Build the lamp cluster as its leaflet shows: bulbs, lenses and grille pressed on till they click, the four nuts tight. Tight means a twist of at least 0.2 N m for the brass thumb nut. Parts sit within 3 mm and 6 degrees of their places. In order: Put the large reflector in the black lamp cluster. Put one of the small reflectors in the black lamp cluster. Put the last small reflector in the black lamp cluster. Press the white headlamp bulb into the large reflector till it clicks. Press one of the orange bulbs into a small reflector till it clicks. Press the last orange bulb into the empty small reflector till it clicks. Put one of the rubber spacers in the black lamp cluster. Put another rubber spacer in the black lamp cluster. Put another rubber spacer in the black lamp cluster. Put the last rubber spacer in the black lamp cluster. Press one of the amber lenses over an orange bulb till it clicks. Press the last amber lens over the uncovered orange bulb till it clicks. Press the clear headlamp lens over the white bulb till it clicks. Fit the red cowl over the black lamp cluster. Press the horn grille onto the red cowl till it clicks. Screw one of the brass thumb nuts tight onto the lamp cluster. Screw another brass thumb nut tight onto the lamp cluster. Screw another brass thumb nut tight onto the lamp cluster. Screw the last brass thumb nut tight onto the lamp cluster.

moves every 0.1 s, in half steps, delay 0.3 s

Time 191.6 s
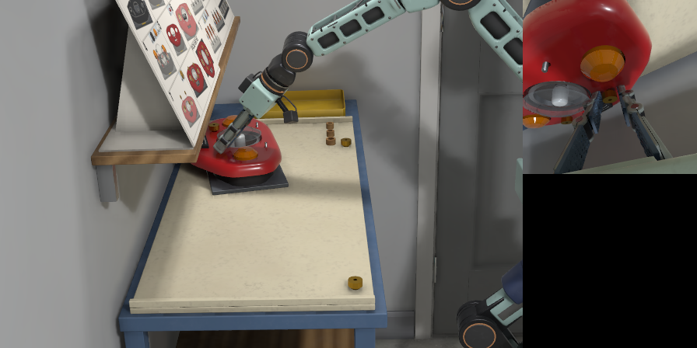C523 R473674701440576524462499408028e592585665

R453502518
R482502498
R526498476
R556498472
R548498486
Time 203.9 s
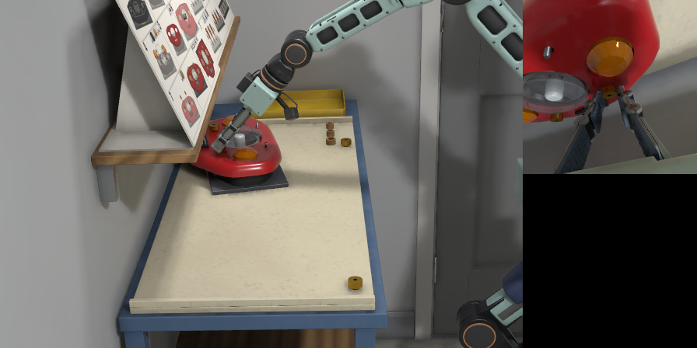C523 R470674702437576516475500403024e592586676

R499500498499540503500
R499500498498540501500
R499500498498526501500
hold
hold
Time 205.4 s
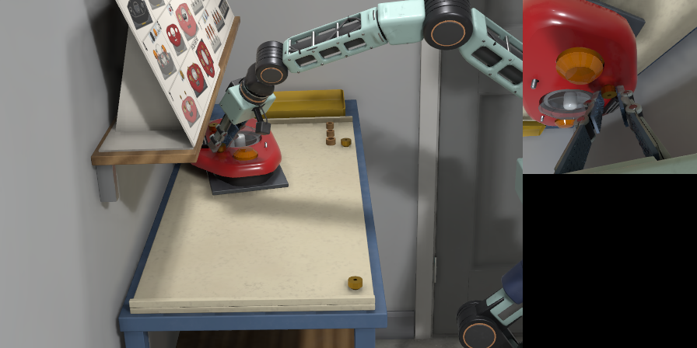C523 R469674702456576548426500433024e582599648

hold
hold
R499500498500500500515
R499500498500500500504
R500500500500492500500
R501500504500476500500
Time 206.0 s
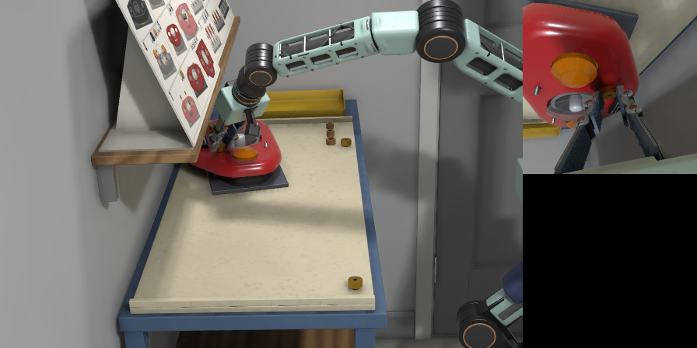C523 R469674701463577553418500443024e579604645

R501500504501464502500
R501500504498460501500
R503500503498460501500
R503498503500462500500
R503500501500462500500
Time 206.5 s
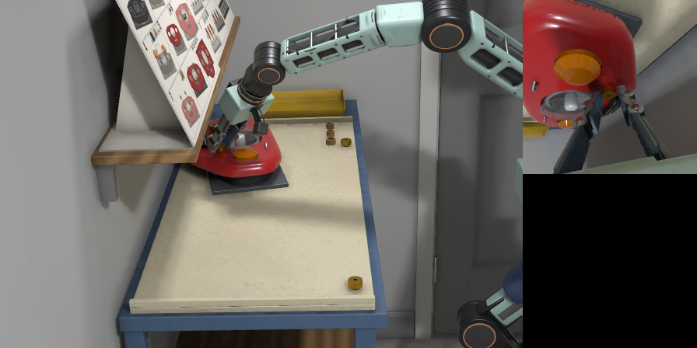C523 R469674701455576547427500432028e582598648

R501500502499462498500
R501500504497460499500
R501500502498460501500
R499498504500468500500
R500498500500484500500
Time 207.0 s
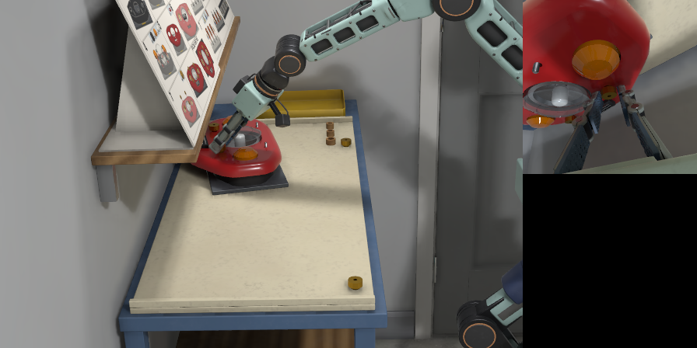C523 R470674702442576528457500410028e589588663

hold
hold
R501500502498500501489
hold
hold
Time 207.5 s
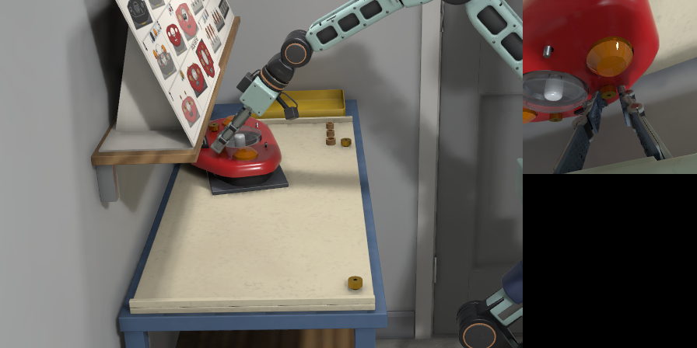C523 R470674702437576515478501403028e592585676

R500500500
hold
hold
R500502500500510500490
R499502498499526498500
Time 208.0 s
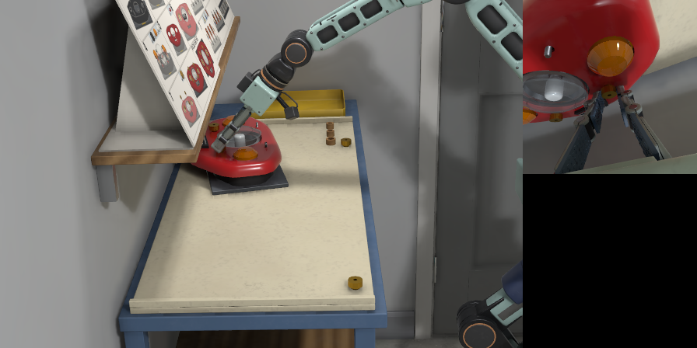C523 R470674702436576514478500403024e593585676

R499502498499538498500
R499502498500542500500
R499502498500542500500
R499502498500540500500
R499500498500530500500
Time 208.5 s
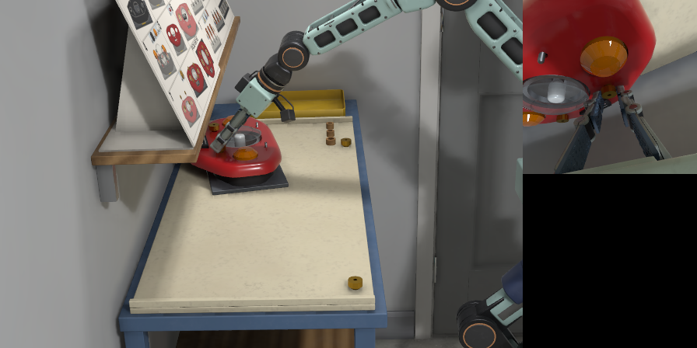C523 R470674702440576524463500407024e590587667

hold
R499500498498506501500
hold
hold
R499500498498518501500
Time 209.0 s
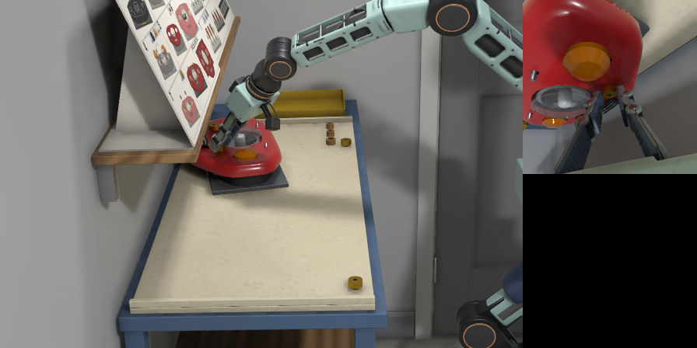C523 R469674702449576540439500421024e585593653

R499500496499532503500
R501500496501526502500
hold
hold
R499500498498518501500
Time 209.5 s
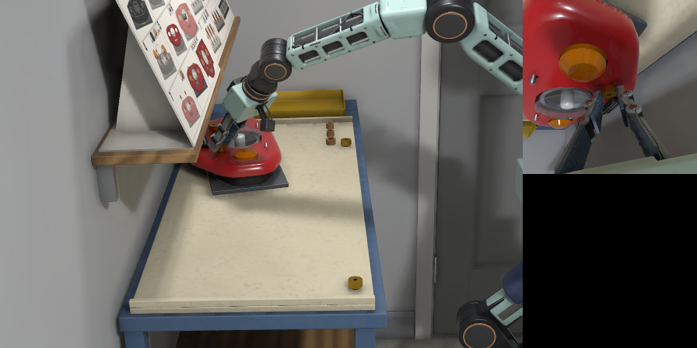C523 R469674702453577543432500426024e583597649

R499500496498532501500
R499500496498524501500
R499500498498510501500
hold
hold
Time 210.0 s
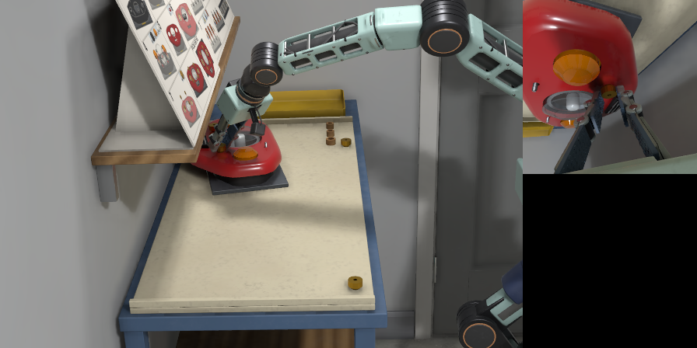C523 R469674702459576550422500437024e580603645

R499500498500500500514
R499500498500500500506
hold
hold
hold
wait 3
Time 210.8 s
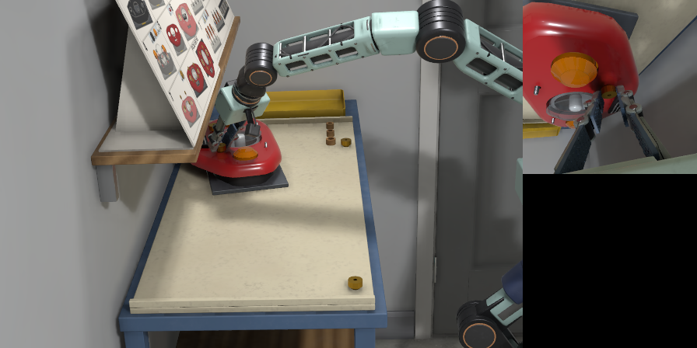C523 R469674701463576553418499443028e579604645

hold
hold
R501500502
hold
R501500502
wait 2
R505484496510500509500
R511470494515498518505
R516468499503490514500
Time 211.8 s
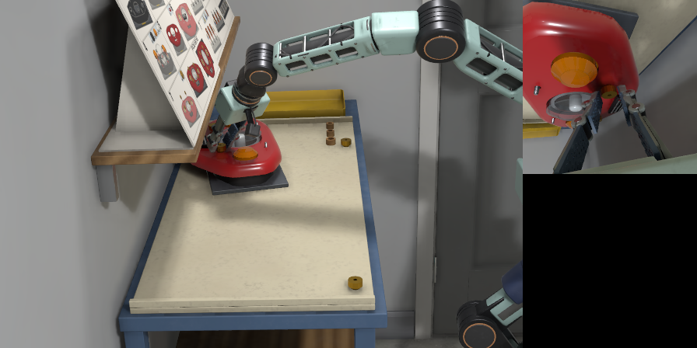C523 R469674701463576553418500443030e579604645

R521474518485482501510
R538480538482476491500
R560484545487472486505
R580494549491472486500
R590502554492474490503
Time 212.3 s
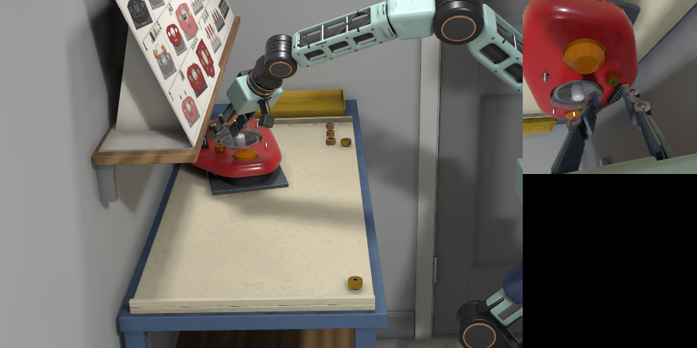C523 R474668704453574548423493436041e586595644

R599504553494474489500
R599504548494472487500
R596504545495470485500
R596504552495468485500
R597504555495468485500
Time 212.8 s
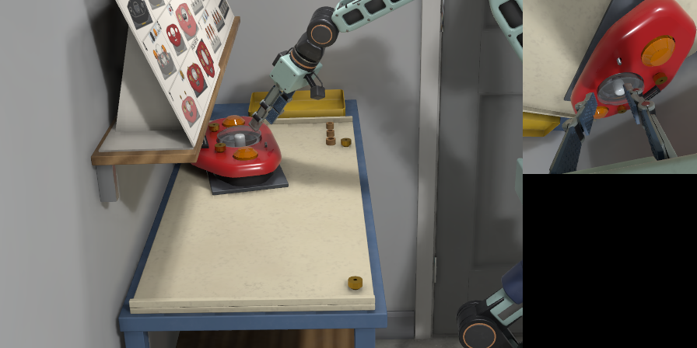C523 R497667717451582531442496419049e604577665

R596502558495468485500
R598502551497470484500
R599504542497472486500
R593504542497472486500
R579508545499472485500
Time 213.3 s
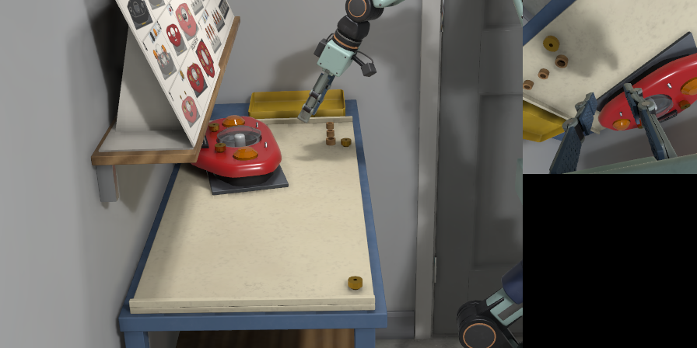C523 R523668731455588514468499405049e621570679

R554522545500476487500
R529538541499482490500
R515550518500490494500
R509550495
R504530488
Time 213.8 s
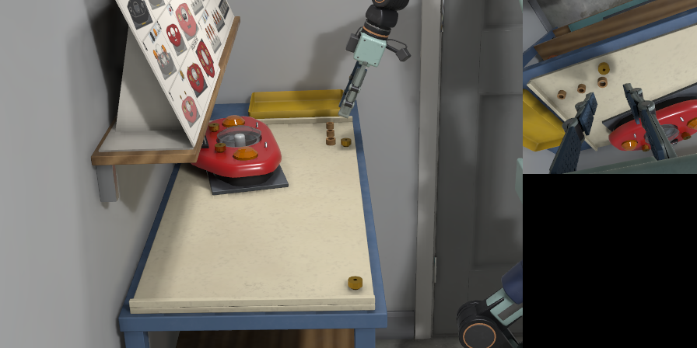C523 R544671743463593503491500400049e627569685

hold
hold
hold
R500500500
hold
R499500498
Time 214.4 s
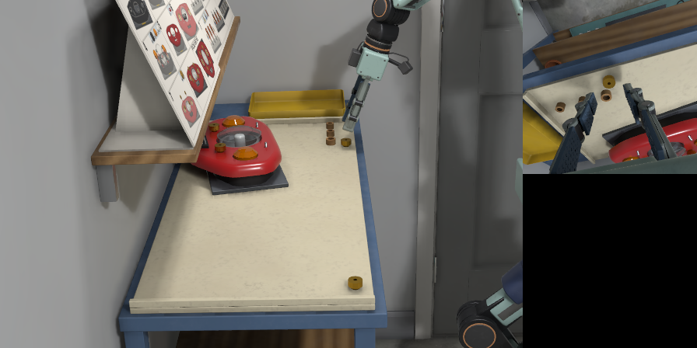C523 R545680743465594503494501400049e623571688

hold
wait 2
R496518499
R494534500
R492542501
R494540502
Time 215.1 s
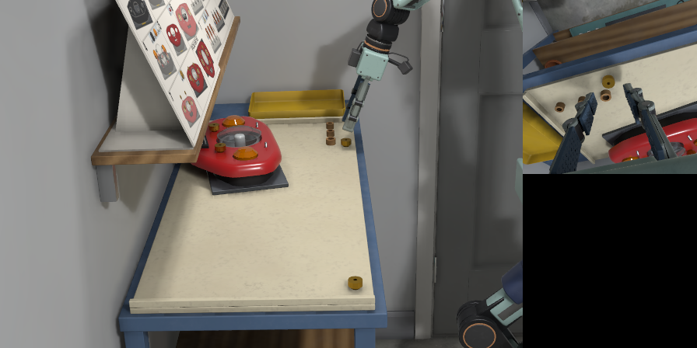C523 R545680743465594503494501400049e623571688

R494532500
R496522499
R497510499
hold
hold
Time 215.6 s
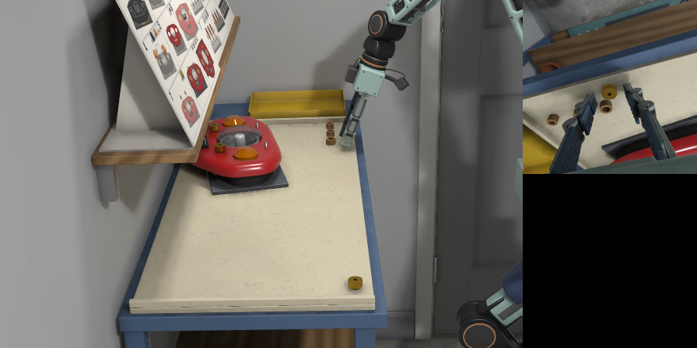C523 R543690743465594503494501400049e618573691

R501500502500500500464
hold
R500500500
hold
hold
hold
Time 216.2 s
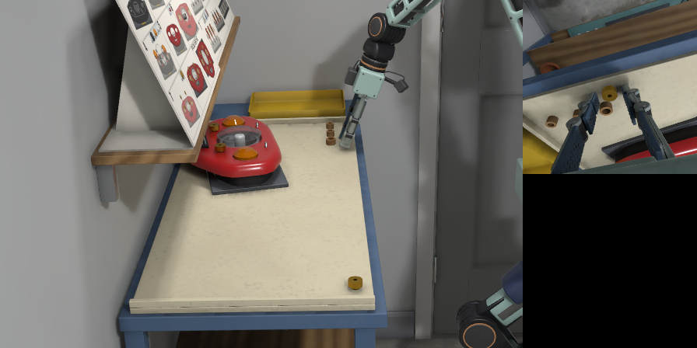C523 R543691743465594503494501400035e618574692

hold
hold
R500498500
R502486499
R504474501
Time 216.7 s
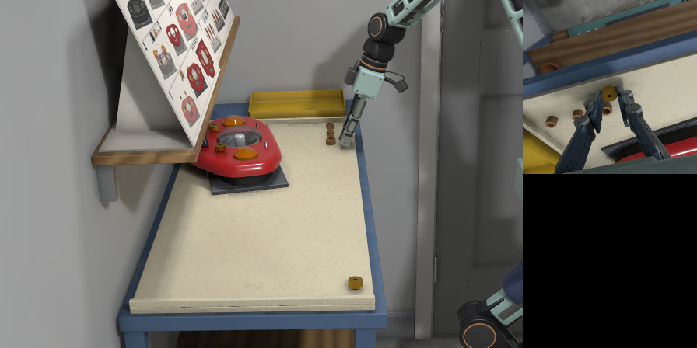C523 R543691743465594503494501400024e618574692

R504478501
hold
hold
R489482499
R472464499500502500500
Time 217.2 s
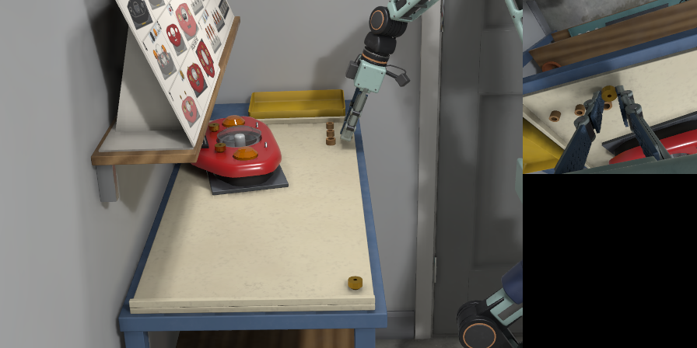C523 R544687743465594503494501400024e620573691

R446454497
R425456498500504500500
R411460499500504500500
R408464498500504500500
R408464496501504502500
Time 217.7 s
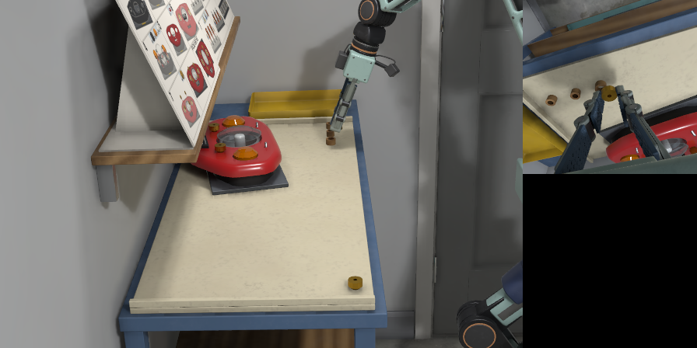C523 R535679743465594503493500400024e618573689

R405462495501504502500
R405462495501504502500e442534499
R410468495501504502500
R409482493501504502500
R414502496501504502500
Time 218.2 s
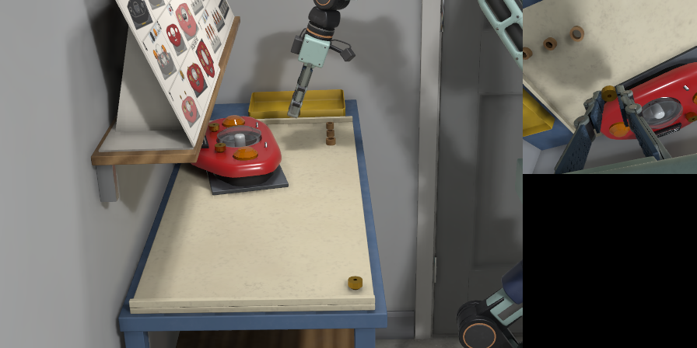C523 R510669742467594504489500401024e604580691

R442522497
R472528499
R491518499
R498506501
hold
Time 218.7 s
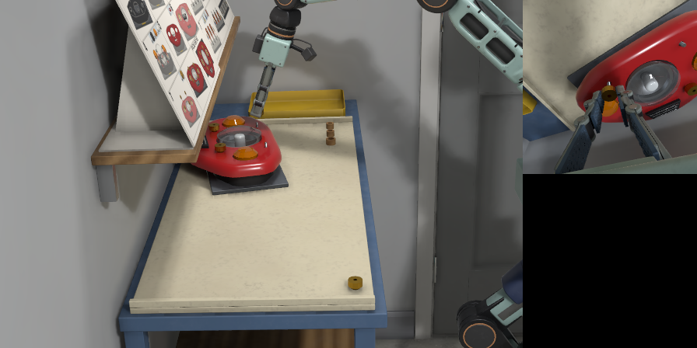C523 R490668740467594505486501401024e589593692

hold
R500508500
R500516500
R498514501
hold
hold
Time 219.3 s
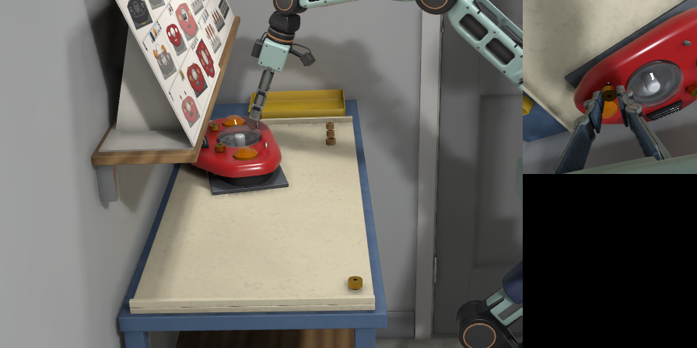C523 R489670740466594505486501401024e588594693

R500504500
R500508500500504500500
R500508500500518500500
R500502500500532500500
R500502500500538500500
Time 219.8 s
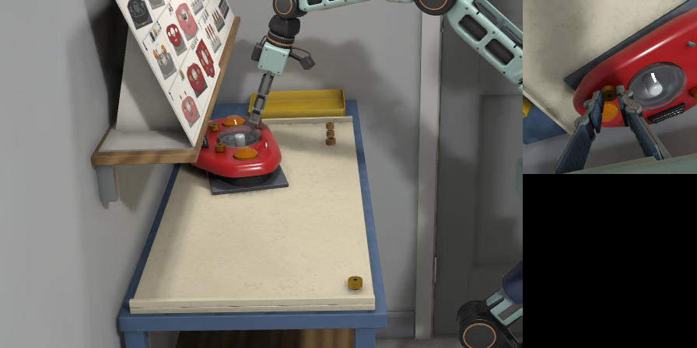C523 R489672740466594505486501401024e587594693

R500502500500536500515
R500502500500522500504
R501502497500508500500
R513502489500508500500
R523502481500510500500
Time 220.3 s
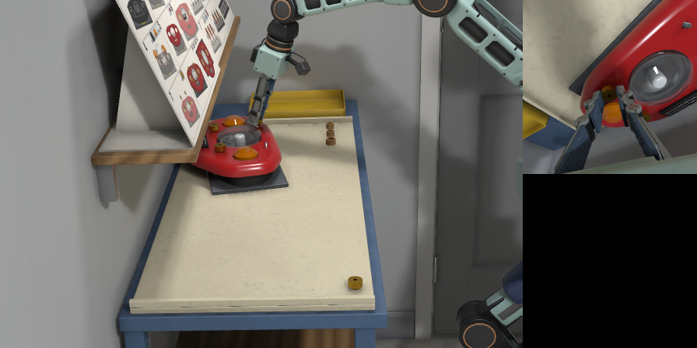C523 R489673740468594514461500408025e586594687

R522500490
R508502506500502500500
R474500524
R448500533
R454502520
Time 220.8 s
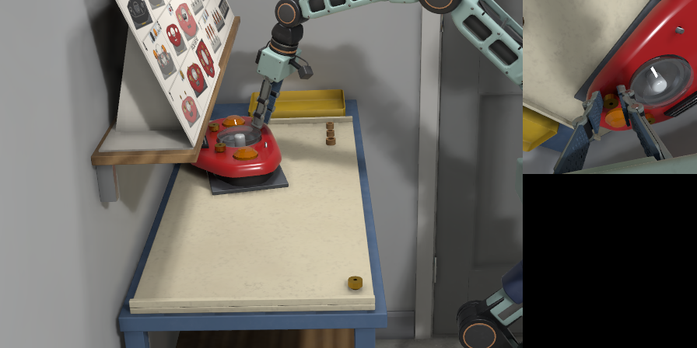C523 R493674738469594516453500412028e588590684

R482502498
R523498475
R553498469
R546498480
R518500502
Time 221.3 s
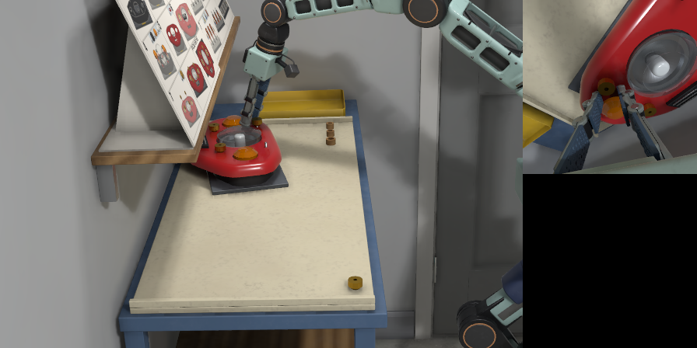C523 R485674742470594516453500412028e582598688

R476502523
R447502531
R456502519
R484502497
R525498474
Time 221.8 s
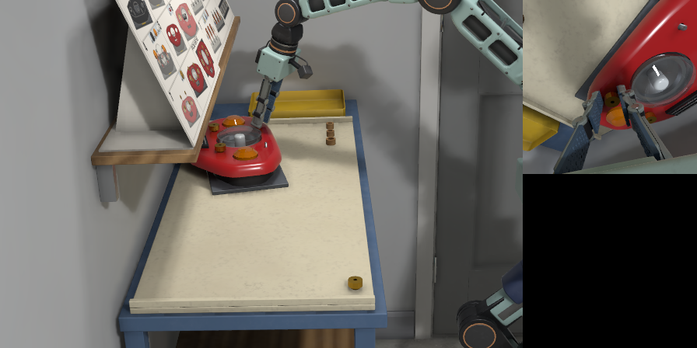C523 R491674740469594516453500412028e586593685

R553498469
R546498480
R518498502
R476502523
R448502533
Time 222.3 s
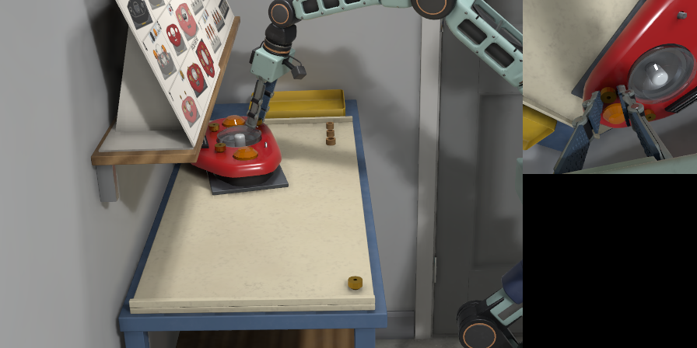C523 R489674740469594517453500412028e586592684

R454502520
R484502497
R524498473
R552498467
R546500480
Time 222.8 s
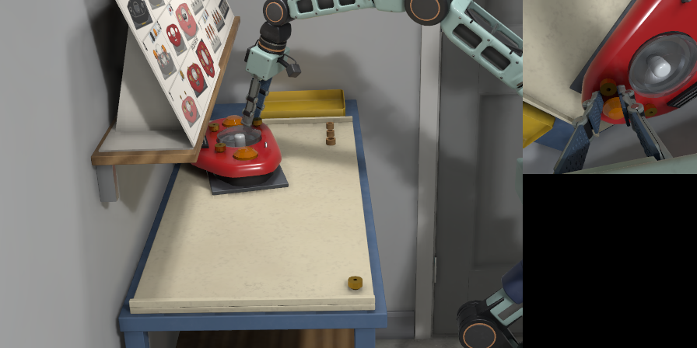C523 R485674743470594516453500412028e582598688

R518500502
R477500525
R448500533
R454502520
R482502496
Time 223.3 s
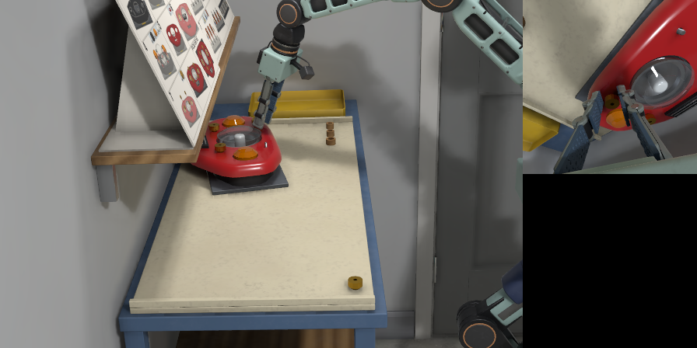C523 R493674739469594517453500412028e588590684

R523498473
R553498469e542446462
R546498480
R516500503
R475502526
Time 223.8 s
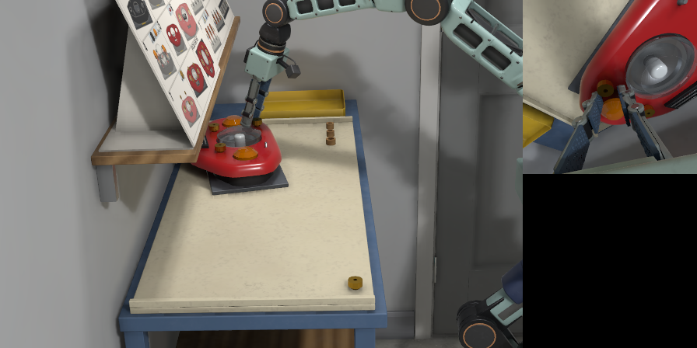C523 R487674741470594517453500412028e584595686

R448500533
R456502519
R482502496
R523498473
R553498469
